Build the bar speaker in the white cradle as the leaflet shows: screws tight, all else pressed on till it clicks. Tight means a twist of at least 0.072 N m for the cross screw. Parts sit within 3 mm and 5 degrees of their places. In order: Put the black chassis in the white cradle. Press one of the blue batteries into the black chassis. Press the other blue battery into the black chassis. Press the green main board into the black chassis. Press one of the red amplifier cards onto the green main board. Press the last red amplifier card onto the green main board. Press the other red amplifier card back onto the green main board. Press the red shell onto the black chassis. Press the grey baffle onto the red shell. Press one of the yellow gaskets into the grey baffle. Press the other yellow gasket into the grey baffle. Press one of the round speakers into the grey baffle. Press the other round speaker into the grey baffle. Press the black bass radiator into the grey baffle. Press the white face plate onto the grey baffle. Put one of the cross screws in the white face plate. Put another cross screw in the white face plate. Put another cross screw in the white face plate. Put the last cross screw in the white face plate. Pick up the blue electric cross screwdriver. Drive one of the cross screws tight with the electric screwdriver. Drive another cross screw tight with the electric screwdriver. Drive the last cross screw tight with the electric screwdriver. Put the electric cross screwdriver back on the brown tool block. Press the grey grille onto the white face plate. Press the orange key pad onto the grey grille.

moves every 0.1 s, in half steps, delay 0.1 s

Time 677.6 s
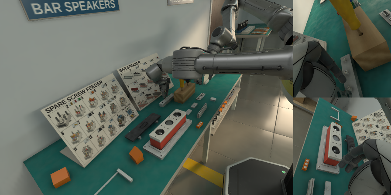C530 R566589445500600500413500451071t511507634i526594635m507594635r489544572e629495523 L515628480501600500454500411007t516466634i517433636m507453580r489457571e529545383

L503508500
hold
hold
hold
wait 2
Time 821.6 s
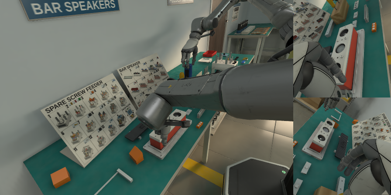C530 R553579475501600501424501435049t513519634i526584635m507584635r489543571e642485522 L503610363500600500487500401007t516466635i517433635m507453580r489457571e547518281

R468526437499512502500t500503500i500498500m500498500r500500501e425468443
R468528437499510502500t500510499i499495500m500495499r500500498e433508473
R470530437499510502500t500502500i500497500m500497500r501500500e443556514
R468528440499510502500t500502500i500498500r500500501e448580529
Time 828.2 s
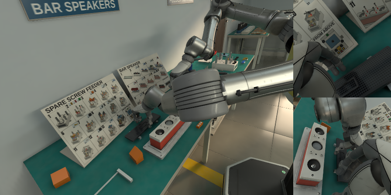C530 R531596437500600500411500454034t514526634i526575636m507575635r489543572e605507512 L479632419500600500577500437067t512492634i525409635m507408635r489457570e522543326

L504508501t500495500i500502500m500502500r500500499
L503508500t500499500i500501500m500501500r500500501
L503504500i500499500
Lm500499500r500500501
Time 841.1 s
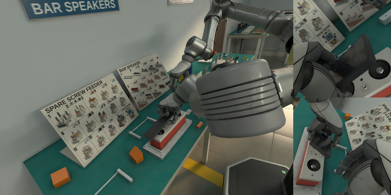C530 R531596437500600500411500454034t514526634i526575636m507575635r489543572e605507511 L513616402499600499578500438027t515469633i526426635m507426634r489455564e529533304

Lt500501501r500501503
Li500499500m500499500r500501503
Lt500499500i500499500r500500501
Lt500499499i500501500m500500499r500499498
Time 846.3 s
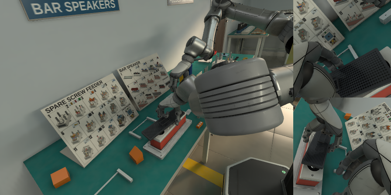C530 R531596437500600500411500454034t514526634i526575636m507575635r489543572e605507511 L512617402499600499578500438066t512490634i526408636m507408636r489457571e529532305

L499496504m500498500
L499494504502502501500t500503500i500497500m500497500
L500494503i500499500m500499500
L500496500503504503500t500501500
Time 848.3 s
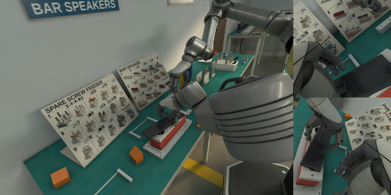C530 R531596437500600500411500454034t514526634i526575636m507575635r489543572e605507511 L511615402492599512569514428069t512492634i526407636m507406636r489457571e533536295

L501498498503504503500t500499500i500501500m500501500
L503498500502504501500t500496500i500502500m500502500
L503496500502502501500t500499500i500501500m500501500
hold
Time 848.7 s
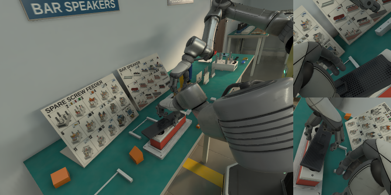C530 R531596437500600500411500454034t514526634i526575636m507575635r489543572e605507511 L511615402491599514566516427065t512490634i526408636m507408636r489457571e534537294

L503498500
Lt500501500
hold
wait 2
L502498501498502499500
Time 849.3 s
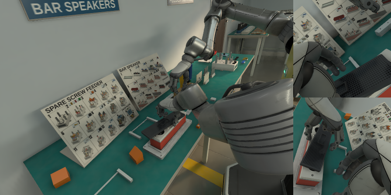C530 R531596437500600500411500454034t514526634i526575636m507575635r489543572e605507511 L511615402491599514566517427066t512491634i526408636m507408636r489457571e534537294

L500500500496502499500
L500500500496502499500
L499500502494500498500
L499498502494500498500
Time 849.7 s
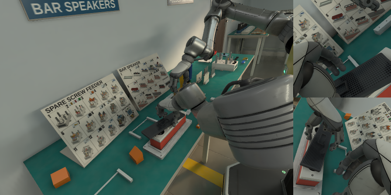C530 R531596437500600500411500454034t514526634i526575636m507575635r489543572e605507511 L510616402493599511566513426066t512491634i526408636m507408636r489457571e533535295

L500498500493502499500
L500500500
L500500500496500499500
L500500500494500498500
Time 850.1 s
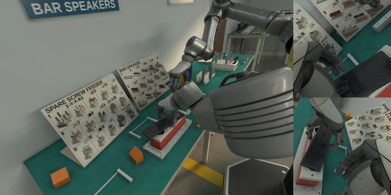C530 R531596437500600500411500454034t514526634i526575636m507575635r489543572e605507511 L509616401494600507565510425066t512491634i526408636m507408636r489457571e533534297

L502500501494502498500
L502500501493502499500
L500500500493500499500
L498500499496500499500
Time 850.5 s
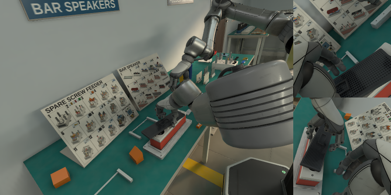C530 R531596437500600500411500454034t514526634i526575636m507575635r489543572e605507511 L509617401495600503565505424066t512491634i526408636m507408636r489457571e532532299

L498498499496500499500
L500498500e494488513
Le495490512
hold
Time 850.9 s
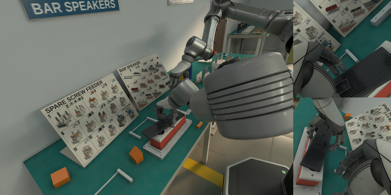C530 R531596437500600500411500454034t514526634i526575636m507575635r489543572e605507512 L509617401496600501565503424066t512491634i526408636m507408636r489457571e531529300

hold
hold
Lt500499500i500502500m500502500
Lt501496500i500505500m500505500
Lm500505500
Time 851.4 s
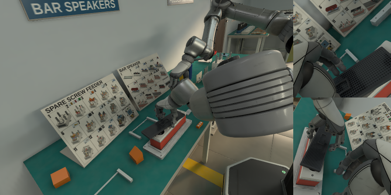C530 R531596437500600500411500454034t514526634i526575636m507575635r489543572e605507512 L509617401496600501565503424063t512489634i526410636m507410636r489457571e531529301

Lt501496500i500504500m500504500
Lt500498500i500501500
Lt500494500i499503500m500503499r500500499
Lt500489499i499505500m500505499r500500497
Lt500489499r500500497
Lt501488499i500507499m500507499r500500497
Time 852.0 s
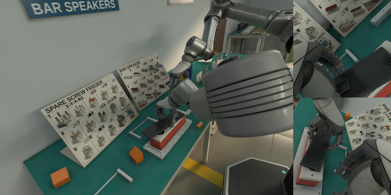C530 R531596437500600500411500454034t514526634i526575636m507575635r489543572e605507512 L509617401496600501565503424056t513486634i525413636m507413635r489457569e531529301

Lt500490499r500500497
Lt500491499i500505499m499506499r500500497
Lt500492499m499504499r500499497
Lt500494500i500502500m500503500r500499497
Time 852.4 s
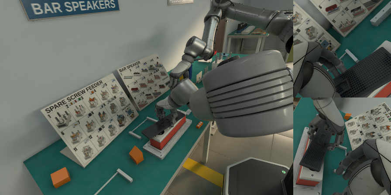C530 R531596437500600500411500454034t514526634i526575636m507575635r489543572e605507512 L509617401496600501565503424056t513486634i526414635m507414635r489457565e531529301

Lt500495500m500502500r500499498
L503494500t500495500r500499500
L502492501t500494499
L502490501t500493499m500503499r500500501
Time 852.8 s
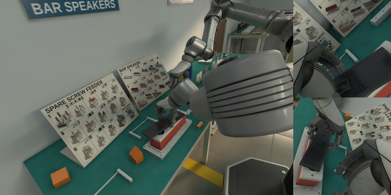C530 R531596437500600500411500454034t514526634i526575636m507575635r489543572e605507512 L509616401496600501565503424057t512487634i526414635m507414636r489455563e531529300

L502488501t500493499
L503488500t500494500i499503500m500504499
L504490501t500496500m500503500
Lt500497500i500502500r500500501
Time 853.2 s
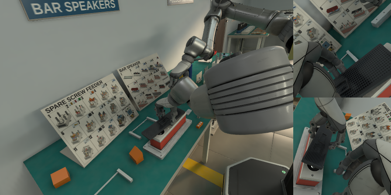C530 R531596437500600500411500454034t514526634i526575636m507575635r489543572e605507512 L509615401496600501565503424054t513485634i526415635m507414635r489455564e531528300

L503496500t500497500m500502500r500500502
Lt500498500i500501500r500501503
Lt500498500m500501500
Lr500501502
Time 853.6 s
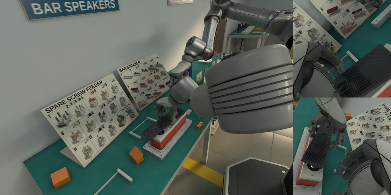C530 R531596437500600500411500454034t514526634i526575636m507575635r489543572e605507512 L509614401496600501565503424055t513486634i526415636m507415636r489456567e532528300

Lt500498500r500500502
L503498503499500502500
hold
L504496501497500503500i500499500m500500499r500500501
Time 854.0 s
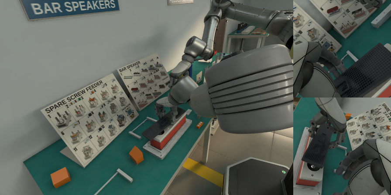C530 R531596437500600500411500454034t514526634i526575636m507575635r489543572e605507512 L509614401496600500565503424053t513485634i525415636m507415636r489456569e531528301

Lm500499500r500500503
L504498501497500503500
L504498501497498503500m500499500
L506498502497498503500
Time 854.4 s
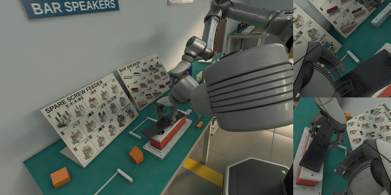C530 R531596437500600500411500454034t514526634i526575636m507575635r489543572e605507512 L509614401494600499565503424054t513484634i526414636m507414636r489456571e531528301

L505498504497500503500
L503498503497500503500
L504498501497498503500
L506498502497498503500
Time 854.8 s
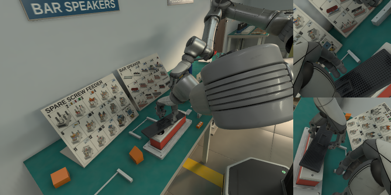C530 R531596437500600500411500454034t514526634i526575636m507575635r489543572e605507512 L509614401492600497565503424054t513484634i526414636m507414635r489456572e530528302

hold
L504498501497500503500
L504496501499498504500
L504496501499498504500
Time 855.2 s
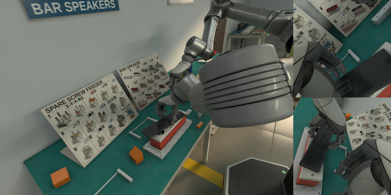C530 R531596437500600500411500454034t514526634i526575636m507575635r489543572e605507512 L510614402490599495566503425054t513484634i526414636m507414635r489456572e530528303

L506498502499498502500
L505498504500496500500
L505498504500496500500
L507498504
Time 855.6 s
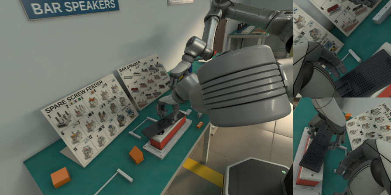C530 R531596437500600500411500454034t514526634i526575636m507575635r489543572e605507512 L510614402489599495568504427054t513484634i526414636m507414635r489456572e529529304

L507498504500496500500
L506498502
L506498502500496500500
L506498502500496500500
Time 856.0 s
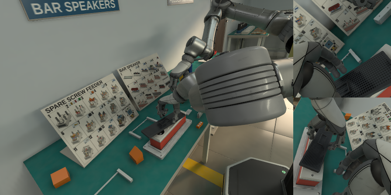C530 R531596437500600500411500454034t514526634i526575636m507575635r489543572e605507512 L511614402489599495570504428054t513484634i526414636m507414635r489456572e529529305

L506498502499496502500
L506498502499496502500
L507498504500496500500
hold
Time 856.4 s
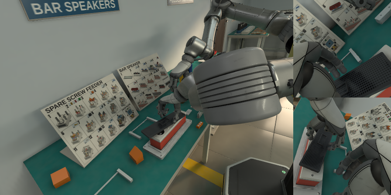C530 R531596437500600500411500454034t514526634i526575636m507575635r489543572e605507512 L512614403489599494572504431054t513484634i526414636m507414635r489456572e528529307

L506498502500496500500
L506498502
L507498504500496500500
hold
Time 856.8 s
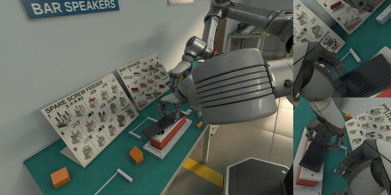C530 R531596437500600500411500454034t514526634i526575636m507575635r489543572e605507512 L512614403490599494574504432054t513484634i526414636m507414635r489456572e528530307

L506500502499496502500
L506500502
L507498504500496500500
hold
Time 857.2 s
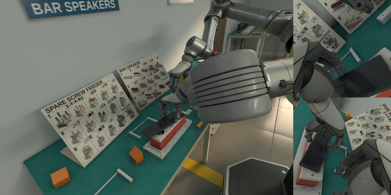C530 R531596437500600500411500454034t514526634i526575636m507575635r489543572e605507512 L513614404489599493575504434054t513484634i526414636m507414635r489456572e527530309

L506498502500496500500
L506498502
L506498502500498500500
L504498501500498500500
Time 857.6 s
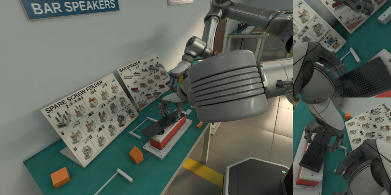C530 R531596437500600500411500454034t514526634i526575636m507575635r489543572e605507512 L514614404490599493577503436054t513484634i526414636m507414635r489456572e527531310

hold
hold
L500498500t500502500i500498500m500498500
L497496497
L494494495t499504500i500496500m500496500
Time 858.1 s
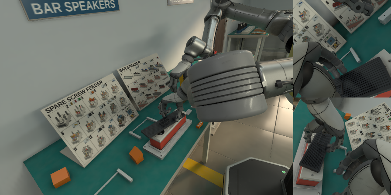C530 R531596437500600500411500454034t514526634i526575636m507575635r489543572e605507512 L514614404490599493577503437056t513485634i526413636m507413635r489456572e527531309

L494494495500502500500t500501500i500499500m500499500
L495496496500504500500t500502500i500498500m500498500
L497498497501504498500
L497498497501504498500
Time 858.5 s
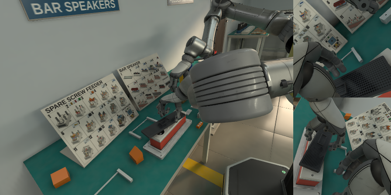C530 R531596437500600500411500454034t514526634i526575636m507575635r489543572e605507512 L512613403490599493576503435061t512487634i526411636m507410635r489456572e528530308

L498498496501504498500t500501500i500499500m500499500
L500498497501504498500t500501500i500499500
L498498499501504498500
L497498497501504498500t500501500
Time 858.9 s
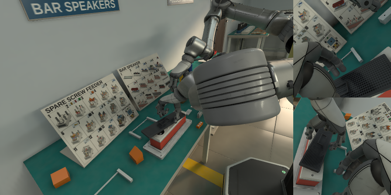C530 R531596437500600500411500454034t514526634i526575636m507575635r489543572e605507512 L512613403491600495574503433063t512489634i526410636m507409635r489456572e529529306

L497498497500504500500t500501500i500499500m500499500
L497498497500506500500
L497498497501506498500
L500498497
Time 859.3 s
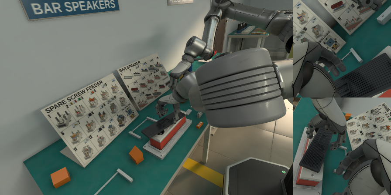C530 R531596437500600500411500454034t514526634i526575636m507575635r489543572e605507512 L510613402492600495572503430064t512489634i526409636m507409635r489456572e530529304

L500498497501504498500t500501500
L498500499501504498500
L497500497501504498500
L497498497501504498500
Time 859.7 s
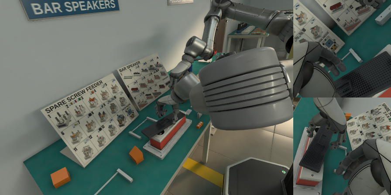C530 R531596437500600500411500454034t514526634i526575636m507575635r489543572e605507512 L510614401493600497570502428065t512490634i526409636m507409635r489456572e530529302

L497498497501504498500i500499500m500499500
L498498499501506498500
L500498497
L500498497501504498500
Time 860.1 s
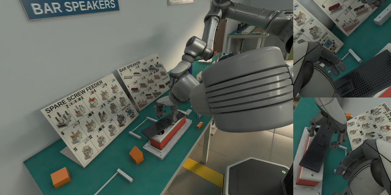C530 R531596437500600500411500454034t514526634i526575636m507575635r489543572e605507512 L509614401494600498567502426066t512490634i526408636m507408635r489456572e531528301

L497498497501504498500t500501500i500499500m500499500
L497498497501504498500
L498500499501504498500
L498500499500506500500
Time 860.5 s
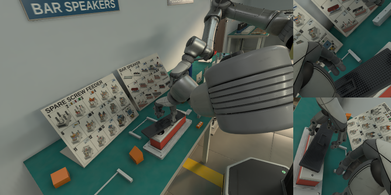C530 R531596437500600500411500454034t514526634i526575636m507575635r489543572e605507512 L508614400496600499565502424067t512491634i526407636m507407635r489456572e532528300

L498500499500504500500
L497506497501502498500
L497510497
L500510497e496502507
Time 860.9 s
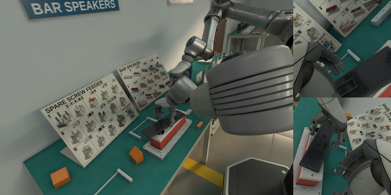C530 R531596437500600500411500454034t514526634i526575636m507575635r489543572e605507512 L507615400496600499563502422067t512491634i526407636m507407635r489456572e532529299

L501506498
L502502501
hold
hold
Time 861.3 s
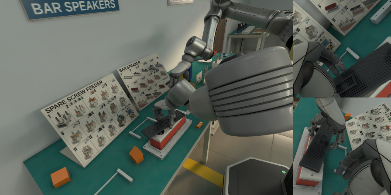C530 R531596437500600500411500454034t514526634i526575636m507575635r489543572e605507512 L506617399496600500563502422067t512491634i526407636m507407635r489456572e531528300

hold
Lt501497500i500503500m500503500
Lt501493500i500507500m500507500
Lt502490500i500510500m500510500
Lt500498500i500501500m500501500
Lt500494500i500501500m500501500r500500498
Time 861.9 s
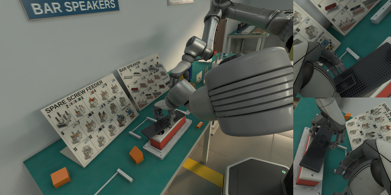C530 R531596437500600500411500454034t514526634i526575636m507575635r489543572e605507512 L506617399496600500563502422057t513486634i526413636m507413635r489456572e531528300

Lt501487499i499503500m499504499r500500497
Lt501486498i499506499m499506498r500500497
Lt501486498i499509499m500509498r500500497
Lt500487498r500500497
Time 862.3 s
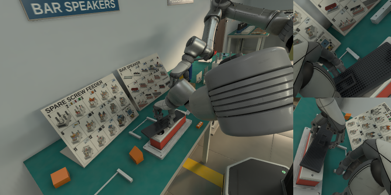C530 R531596437500600500411500454034t514526634i526575636m507575635r489543572e605507512 L506617399496600500563502422053t513482634i525413635m506413635r489456568e531528300

Lt500487498m500509499r500500497
Lt500487498i500507499r500500497
Lt500487498r500499497
Lt500486498r500499497
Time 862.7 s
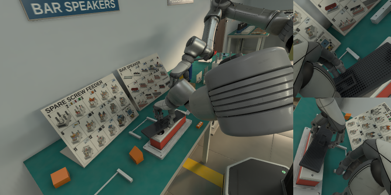C530 R531596437500600500411500454034t514526634i526575636m507575635r489543572e605507512 L506617399496600500563502422050t513482634i526416635m507415635r489456565e531528300

Lt500493499i500503500m500504499r500500499
Lt500499500i499500500m500499500r500501502
Lt500499500m500501500
Li500501500m500501500
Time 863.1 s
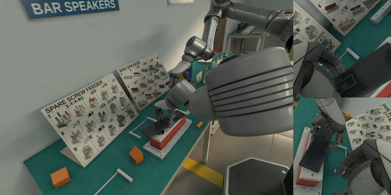C530 R531596437500600500411500454034t514526634i526575636m507575635r489543572e605507512 L506617399496600500563502422052t513483634i525415635m507414635r489456565e531528300

hold
Lt500496500r500500506
Lt501491499i500503500m500503500r500500504
L503496500t501490499i499504500m500504500r500499499
Lt501491499i499505500r500500497
